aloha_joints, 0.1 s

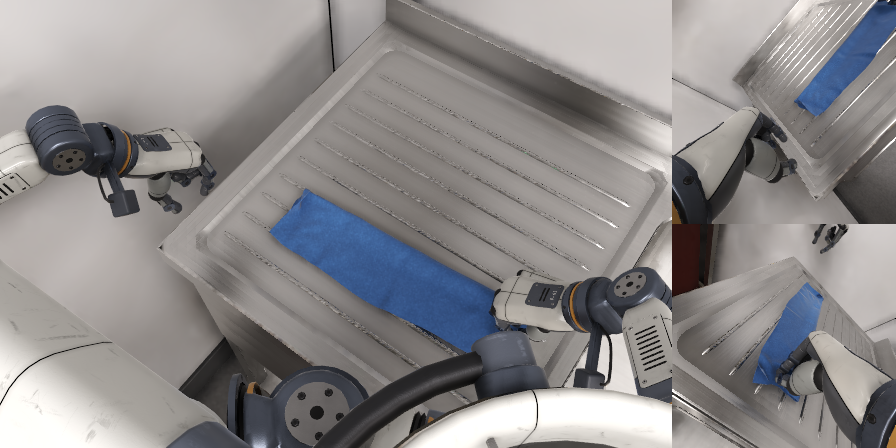R joints 85 115 -113 95 133 -58 -95, 224 -440 16, 1 1 -100, 61 79 1, 0, tips 14 40 124, 17 49 125, 7 43 71, -10 40 63, -21 39 57. L joints 78 29 -81 97 76 -58 8, 457 -28 106, -1 1 -100, -50 87 1, 17, tips 15 -24 124, 15 -69 125, 7 -44 75, -10 -40 66, -21 -39 59. Torso joints 626. Camera -58 -207 846, 51 -2 -86, -13 -99 -5
[1.369, 0.510, -1.416, 1.701, 1.324, -1.016, 0.139, 0.18, 0.015, -0.024, 0.124, 0.015, -0.069, 0.125, 0.007, -0.044, 0.075, -0.010, -0.040, 0.066, -0.021, -0.039, 0.059, 1.482, 2.004, -1.980, 1.662, 2.328, -1.010, -1.663, 0.00, 0.014, 0.040, 0.124, 0.017, 0.049, 0.125, 0.007, 0.043, 0.071, -0.010, 0.040, 0.063, -0.021, 0.039, 0.057, 0.626]

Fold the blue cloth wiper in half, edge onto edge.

[1.369, 0.509, -1.416, 1.699, 1.324, -1.017, 0.139, 0.18, 0.015, -0.025, 0.124, 0.015, -0.070, 0.125, 0.006, -0.044, 0.074, -0.010, -0.040, 0.065, -0.022, -0.039, 0.060, 1.485, 2.001, -1.990, 1.657, 2.331, -1.005, -1.670, 0.00, 0.016, 0.056, 0.119, 0.019, 0.036, 0.119, 0.007, 0.043, 0.069, -0.010, 0.040, 0.060, -0.020, 0.040, 0.055, 0.626]
